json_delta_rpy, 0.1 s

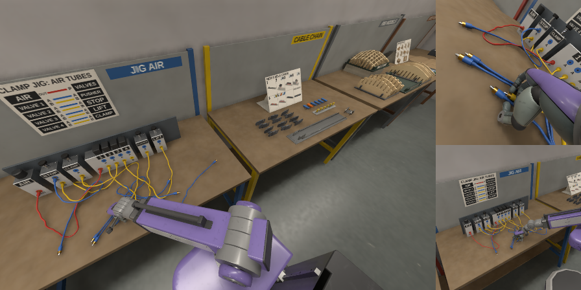R 548 313 -3, -1 7 -100, 91 41 1, 8, tips 17 29 104, 18 67 105, 7 37 86, -9 31 79, -18 32 70. Base. Camera 15 120 838, 51 -45 -73, -66 -75 0

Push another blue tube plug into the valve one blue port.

{"arm": {"position": {"x": -0.8, "y": 3.1, "z": 0.1}, "grip": 0.09}}
